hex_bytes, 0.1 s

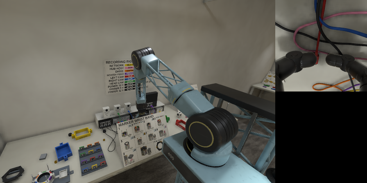R 87 811 1033, 12 99 12, -41 -6 91, 15, tips 0 -20 158, 30 124 157, 0 18 160, -30 123 158. Base. Camera 1636, 2 39 92, 100 -5 0

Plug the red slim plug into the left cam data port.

80A803825800800800E78800800800800800800800800800800800800800800800
